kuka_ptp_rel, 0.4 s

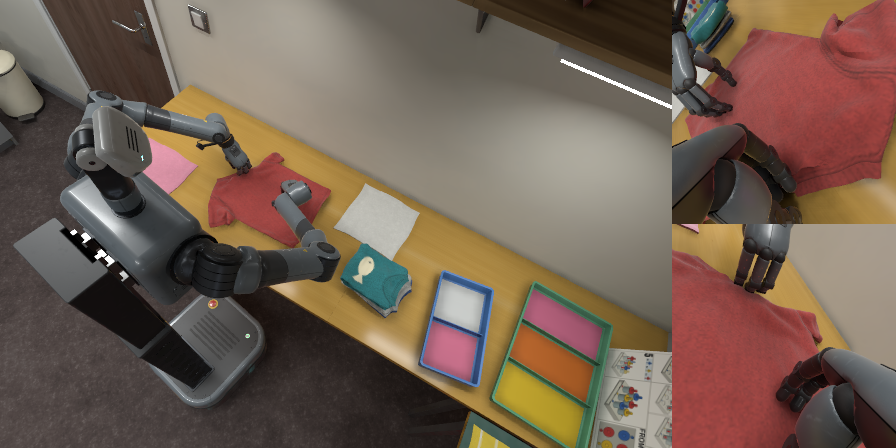R joints 52 37 -84 88 47 -30 22, 556 6 838, 0 0 -100, 57 82 0, 50, tips 17 14 123, 27 80 125, 6 80 124, -16 80 121. L joints 41 65 -68 96 89 -45 -62, 524 259 842, 14 21 -97, -3 98 21, 14, tips 17 -31 123, 25 -62 125, 6 -62 124, -14 -62 121. Torso joints 767. Base. Camera -64 -559 2115, 45 24 -86, 63 -77 11

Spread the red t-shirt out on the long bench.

R: PTP_REL {A1 0.01, A2 0.00, A3 -0.01, A4 -0.03, A5 0.05, A6 0.02, A7 -0.03}
R: GRIP(49.2)
R: SET_middle({middle_x 0.0, middle_y 1.4, middle_z 0.5})
L: PTP_REL {A1 -0.38, A2 0.49, A3 1.23, A4 -3.07, A5 2.00, A6 -0.36, A7 -1.20}
L: GRIP(14.5)
